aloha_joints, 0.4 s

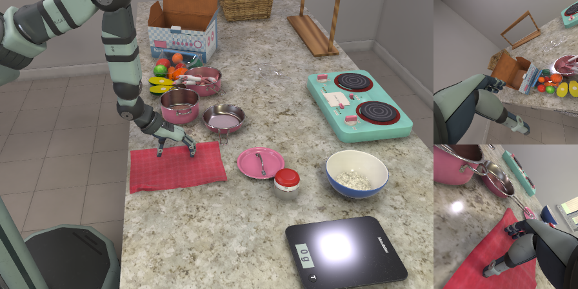R joints 137 47 -41 127 -15 43 -20, 298 -494 12, 1 -1 -100, 71 -70 1, 80, tips 12 -8 104, 18 84 106, 3 86 105, -11 84 103. L joints 157 -12 62 70 67 -40 -8, 473 -75 445, 0 0 -100, -100 0 0, 81, tips 13 10 103, 18 -89 104, 3 -89 105, -11 -90 102. Torso joints 836. Camera -316 -1137 741, 61 49 -63, 61 -79 -3
[2.746, -0.212, 1.079, 1.214, 1.175, -0.690, -0.136, 1.00, 0.013, 0.010, 0.103, 0.018, -0.089, 0.104, 0.003, -0.089, 0.105, -0.011, -0.090, 0.102, 2.393, 0.818, -0.713, 2.221, -0.259, 0.759, -0.350, 1.00, 0.012, -0.008, 0.104, 0.018, 0.084, 0.106, 0.003, 0.086, 0.105, -0.011, 0.084, 0.103, 0.836]

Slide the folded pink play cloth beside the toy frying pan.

[2.745, -0.216, 1.076, 1.209, 1.174, -0.693, -0.137, 1.00, 0.013, 0.010, 0.103, 0.018, -0.089, 0.104, 0.003, -0.089, 0.105, -0.011, -0.090, 0.102, 2.384, 0.807, -0.693, 2.181, -0.222, 0.716, -0.310, 0.76, 0.013, 0.006, 0.106, 0.018, 0.079, 0.107, 0.003, 0.082, 0.105, -0.011, 0.080, 0.103, 0.836]
